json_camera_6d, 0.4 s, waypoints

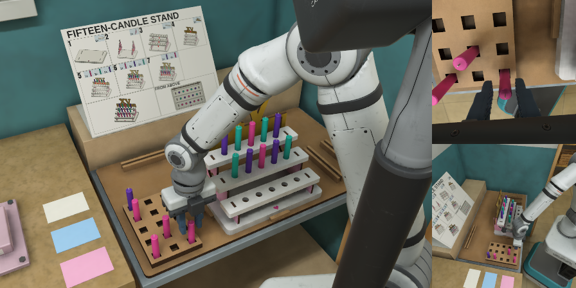R -59 187 953, -1 79 61, 88 -29 38, 29. Base. Camera 1609, 1 -79 -61
{"arm": {"position": [-0.059, 0.187, 0.953], "rotation": [-0.478, -0.541, 0.691, 0.878, -0.288, 0.382], "gripper": 0.029}, "base": [0.000, 0.000, 0.000]}

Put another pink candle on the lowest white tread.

{"arm": {"position": [-0.058, 0.188, 0.954], "rotation": [-0.479, -0.543, 0.690, 0.878, -0.286, 0.384], "gripper": 0.000}, "base": [0.000, 0.000, 0.000]}
